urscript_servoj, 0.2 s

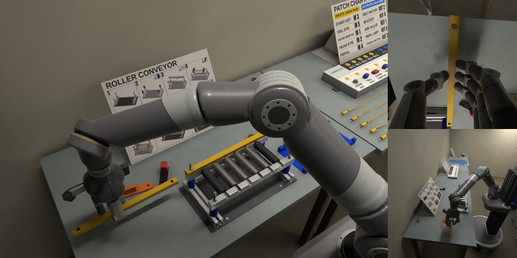R joints -32 41 21 75 -38 77 32, 522 468 888, 3 1 -100, 100 3 3, 12, tips 0 -20 175, 30 15 178, 0 15 177, -30 16 178. Torso joints 630. Base. Camera -20 523 1635, 64 -38 -67, -52 -85 -1
servoj([-0.5658, 0.7150, 0.3750, 1.3080, -0.6657, 1.3502, 0.5609])
rq_move(235)
set_thumb([0.000, -0.020, 0.175])
set_index([0.030, 0.015, 0.178])
set_middle([0.000, 0.015, 0.177])
set_ring([-0.030, 0.016, 0.178])
set_torso([0.630])
set_base([0.000, 0.000, 0.0000])

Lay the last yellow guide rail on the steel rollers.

servoj([-0.5537, 0.6759, 0.4012, 1.2935, -0.6914, 1.4259, 0.5367])
rq_move(255)
set_thumb([0.000, 0.009, 0.161])
set_index([0.030, -0.001, 0.171])
set_middle([0.000, 0.002, 0.172])
set_ring([-0.030, 0.001, 0.171])
set_base([0.000, 0.000, -0.0005])
